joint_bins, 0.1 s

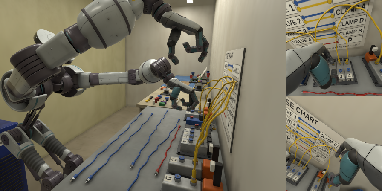R joints 147 31 -74 60 72 -82 25, 977 -235 419, 13 0 -99, 99 4 13, 41, tips 21 16 147, 22 100 148, 9 54 93. L joints 130 21 -79 77 59 -75 79, 961 -55 174, 10 -32 -94, -97 -26 -2, 9, tips 24 -37 133, 26 -79 135, 8 -54 93. Torso joints 280. Base. Camera 1027 -891 433, -30 93 -22, 95 32 1

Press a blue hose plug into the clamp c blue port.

124 138 130 146 130 128 131 89 128 128 128 128 128 128 128 128 128 128 132 126 137 127 126 130 19 128 128 128 128 128 128 128 128 128 128 128 128 128
